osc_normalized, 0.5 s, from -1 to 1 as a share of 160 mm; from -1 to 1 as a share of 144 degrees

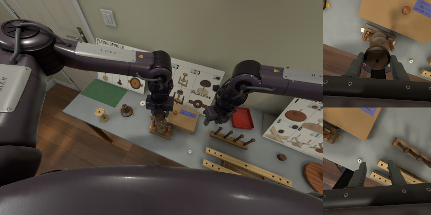R 395 -216 216, 0 0 -100, 26 -97 0, 44. L 422 25 222, 1 0 -100, -5 -100 0, 52. Base. Head 3 57. Camera 126 2 751, 54 3 -84, 5 -100 0

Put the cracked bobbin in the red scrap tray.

[0.035, 0.322, -0.009, 0.000, 0.000, 0.000, -0.48, 0.050, 0.339, -0.265, 0.001, 0.000, -0.012, 0.23, 0.000, 0.000, 0.000, 0.000, 0.000]
